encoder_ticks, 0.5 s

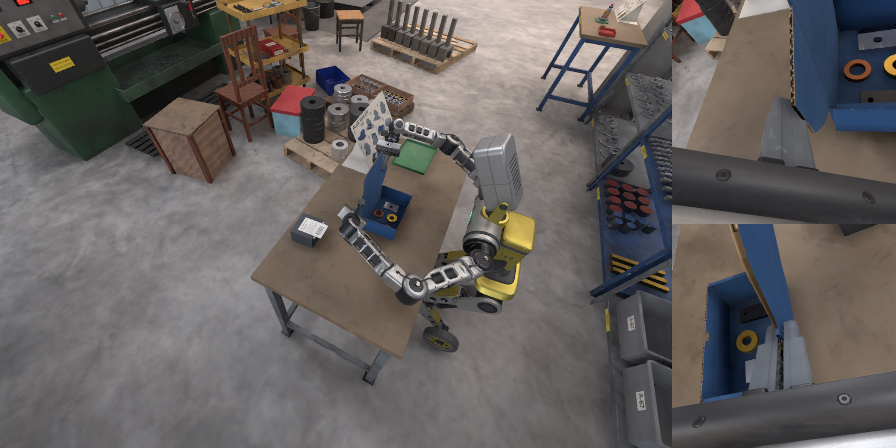R joints 101 32 -81 59 140 -82 -55, 547 -84 203, -6 82 -57, 100 0 -10, 3. L joints 104 55 -94 78 144 -61 -90, 558 194 175, 28 -82 -51, -88 -1 -47, 0. Torso joints 232. Base. Camera 279 917 1081, 27 -54 -79, -88 -47 2
3193,2413,1129,2720,3636,1116,1419,3,3235,2675,984,2931,3681,1349,1021,0,232,0,0,2048

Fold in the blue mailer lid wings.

3192,2414,1130,2720,3635,1116,1419,0,3265,2712,989,3028,3660,1359,1114,30,232,0,0,2048
